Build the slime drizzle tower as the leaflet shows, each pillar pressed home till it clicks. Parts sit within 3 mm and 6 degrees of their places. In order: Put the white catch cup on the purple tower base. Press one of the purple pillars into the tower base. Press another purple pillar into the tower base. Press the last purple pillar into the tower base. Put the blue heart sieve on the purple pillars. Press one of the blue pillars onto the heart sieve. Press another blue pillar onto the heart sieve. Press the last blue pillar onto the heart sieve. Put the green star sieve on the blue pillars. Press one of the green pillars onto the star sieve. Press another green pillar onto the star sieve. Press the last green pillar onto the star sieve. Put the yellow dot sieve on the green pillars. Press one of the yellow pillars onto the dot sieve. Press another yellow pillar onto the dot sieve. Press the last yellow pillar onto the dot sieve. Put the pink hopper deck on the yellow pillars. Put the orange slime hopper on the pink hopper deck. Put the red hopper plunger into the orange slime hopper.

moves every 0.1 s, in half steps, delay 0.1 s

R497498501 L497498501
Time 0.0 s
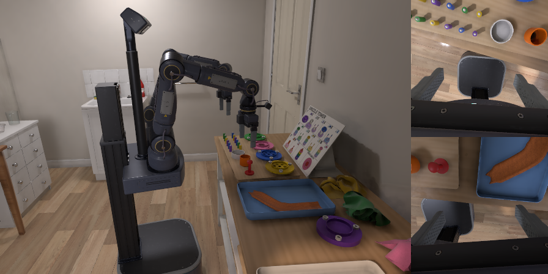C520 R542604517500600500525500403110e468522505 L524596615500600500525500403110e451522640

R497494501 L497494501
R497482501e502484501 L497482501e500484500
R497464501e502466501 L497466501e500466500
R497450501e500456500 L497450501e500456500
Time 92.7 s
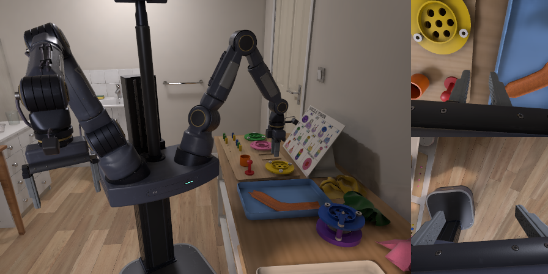C520 R422580377500600500413500450110e390499445 L575627541500600499510499401032e536503529

L469508612502500501497
L466510615
L464510614
L466510613501500498507
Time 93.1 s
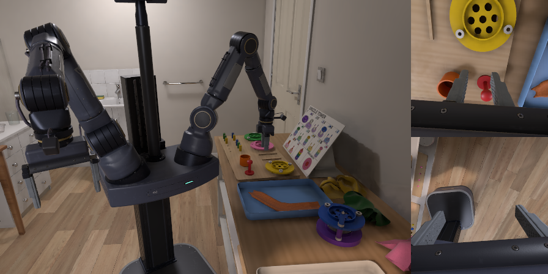C520 R422580377500600500413500450110e390499445 L569629565500600500510500401034e540506535

L466510613
L467510615
L467508615
L466508615
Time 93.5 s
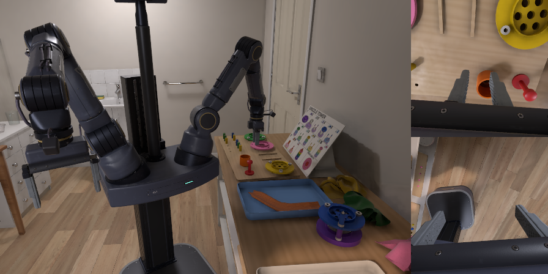C520 R422580377500600500413500450110e390499445 L562631588500600500510500401031e546513544

L466508613
L469508612500500500505
L469506612
L467506611502500501497
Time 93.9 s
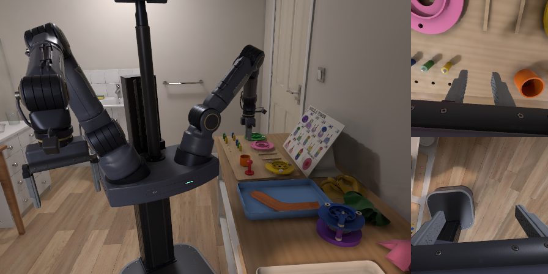C520 R422580377500600500413500450110e390499445 L556633612500600499510499401036e550523558

L467508611
L466512615e498566572
L469518607e491568572
L475526590e486564564
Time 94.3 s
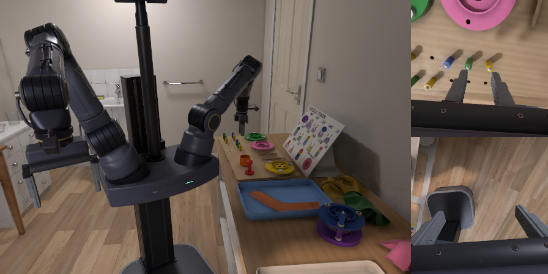C520 R422580378500600500413500450110e390499445 L549636636499600500510500401033e549536572

L481540562e488558552
L489548530501500498500e495546533
L497532510
hold
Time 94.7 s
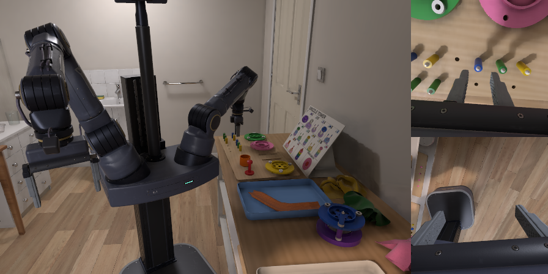C520 R422580378500600500413500450110e390499445 L546644647500600499510499401033e548546581

hold
hold
hold
hold
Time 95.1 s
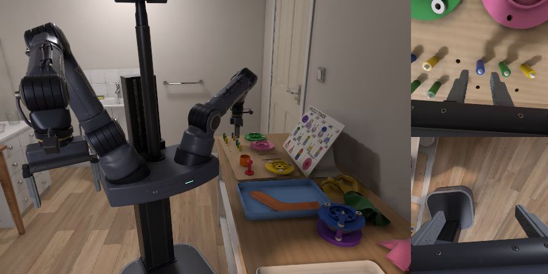C520 R422580378500600500413500450110e390499445 L546644648500600500510500401033e548546580

L499498497
hold
L499498497
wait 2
L498522499
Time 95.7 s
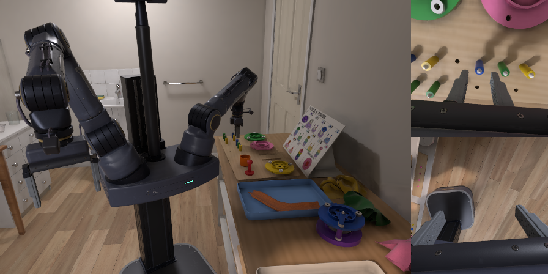C520 R422580378500600500413500450110e390499445 L546644647500600500510500401033e548545580

L496544500
L496554500
L499544502
L500524500
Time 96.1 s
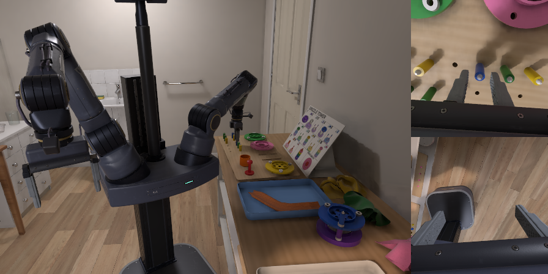C520 R422580378500600500413500450110e390499445 L545653647500600500510500401033e548551583

hold
L498498499
L500498500500500500466
hold
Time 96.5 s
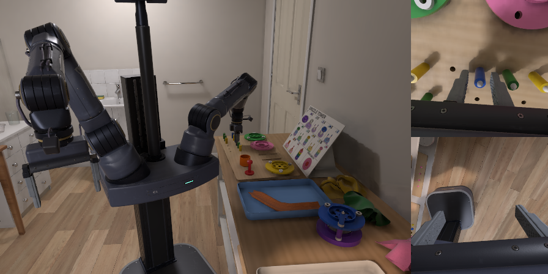C520 R422580378500600500413500450110e390499445 L546655647500600500510500401033e548552583

hold
hold
hold
hold
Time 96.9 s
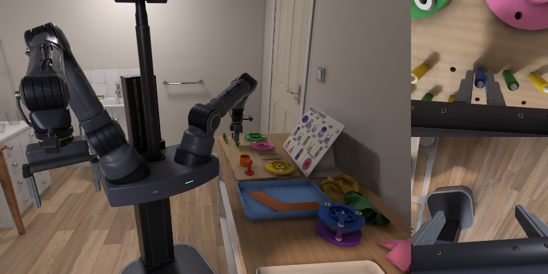C520 R422580378500600500413500450110e390499445 L546655647500600500510500401015e548552583

L498494499
L500468500
L503438499
L508414484
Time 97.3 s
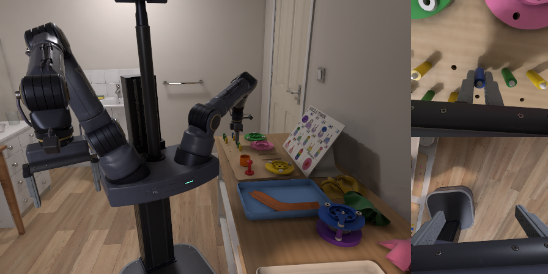C520 R422580378500600500413500450110e390499445 L546649647500600500510500401014e548548582

L513410464
L521432435
L529460410
L539482394
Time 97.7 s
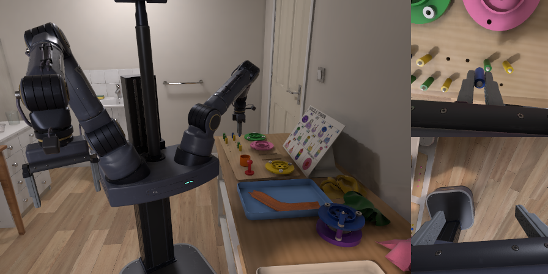C520 R422580378500600500413500450110e390499445 L551635635500600500510500401014e550533570

L542490393
L543492390
L542494393
L541496395e503462435
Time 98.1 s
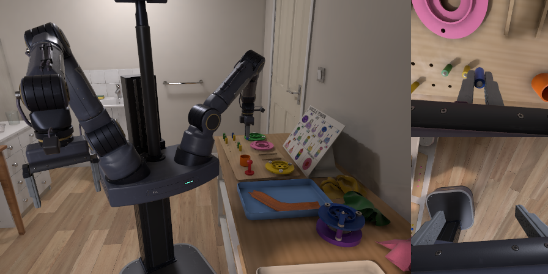C520 R422580378500600500413500450110e390499445 L559633612500600500510500401014e551522555

L540496397
L537496398
L538496396
L540496397
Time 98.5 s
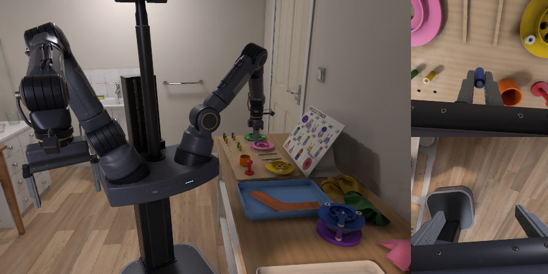C520 R422580377500600500413500450110e390499445 L568633591500600500510500401014e550515543

L541494395
L542494393
L540492393
L539492394
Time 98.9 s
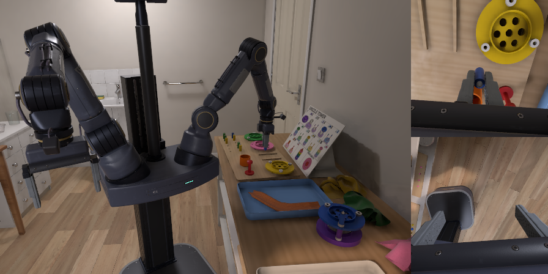C520 R422580377500600500413500450110e390499445 L576632568500600500510500401014e547510533

L541490391
L542492393
L541494395
L543496396
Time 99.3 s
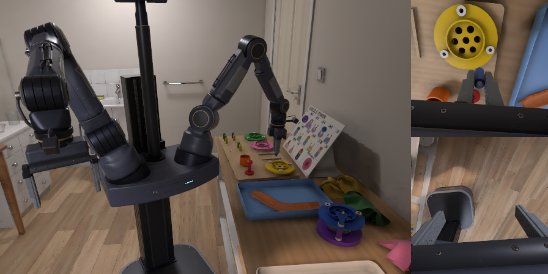C520 R422580377500600500413500450110e390499445 L585630546500600500510500401014e545508524

L543498396
L542496398
L543494396e509512442
L543492394
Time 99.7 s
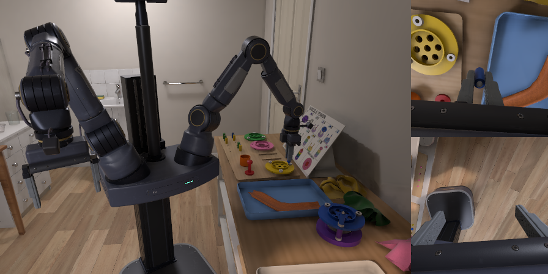C520 R422580377500600500413500450110e390499445 L594630523500600500510500401014e547510513

L541494395
L541496395
L539498399
L540498397
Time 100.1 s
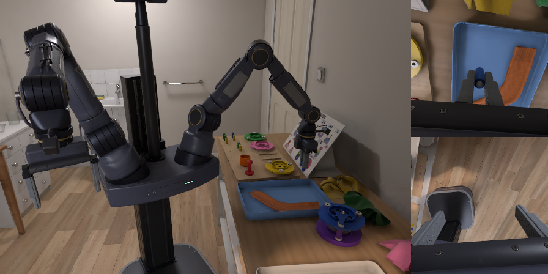C520 R422580377500600500413500450110e390499445 L603629501500600500510500401014e549514501

L541496395
L542494398
L542492398
L542494398
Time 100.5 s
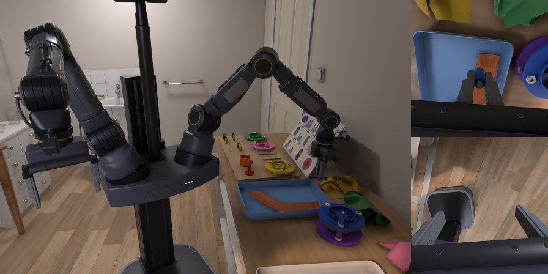C520 R422580377500600500413500450110e390499446 L612628479500600500510500401014e551521490

L540496397
L539496399
L540498397
L538502401
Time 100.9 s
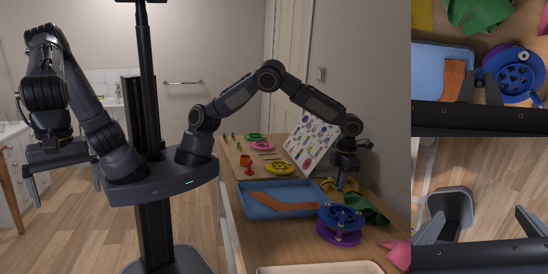C520 R422580377500600500413500450110e390499446 L621628457500600500510500401014e555533480

L536508404
L527522428
L515534461
L505524485
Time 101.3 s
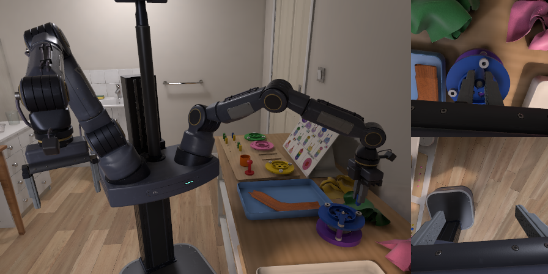C520 R422580377500600500413500450110e390499446 L626632442499600500510500401014e559548473

L502508496
hold
hold
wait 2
L498498504
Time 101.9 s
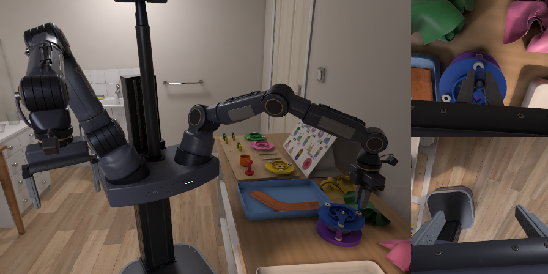C520 R422580377500600500413500450110e390499446 L627633441500600500510500401014e560549473

L497498505
hold
hold
hold
L500506500
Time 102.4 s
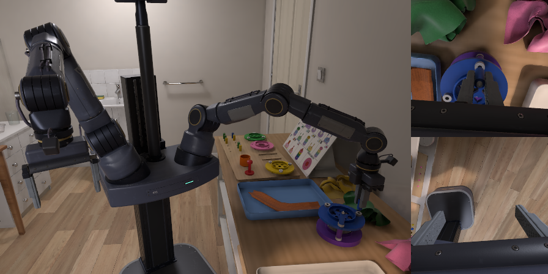C520 R422580377500600500413500450110e390499446 L626633441500600500510500401014e560548473

L502512501
L502516501
L499514502
L497514501
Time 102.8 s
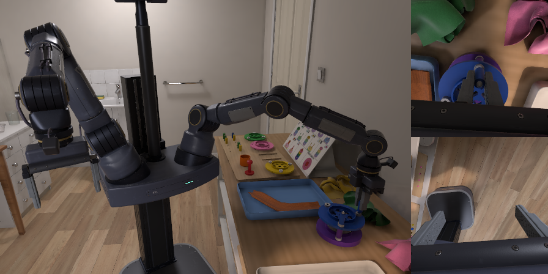C520 R422580377500600500413500450110e390499446 L627636441500600500510500401014e560550473

L499516502
L498518504
hold
hold
